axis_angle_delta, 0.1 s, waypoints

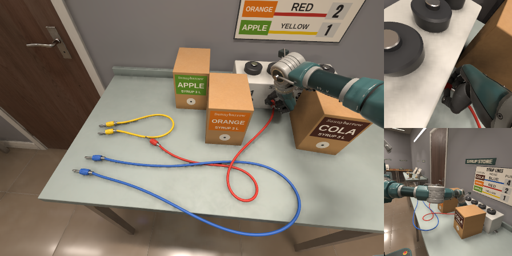R 688 -267 896, 24 34 -91, 3 -94 -34, 2, tips 18 35 106, 18 61 108, 6 45 63, -10 43 56, -22 41 51. Base. Head 5 50. Camera 135 3 1398, 64 6 -77, 9 -100 0

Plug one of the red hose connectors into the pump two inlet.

position: 0.0 0.0 0.1; rotation: -0.13 0.31 -0.94 0.8; gripper: 0.0; thumb: 0.0 0.0 0.0; index: 0.0 0.0 0.0; middle: 0.0 0.0 0.0; ring: 0.0 0.0 0.0; little: 0.1 -0.1 0.1
base: 0.0 0.0 0.0
head: -0.8 -0.3
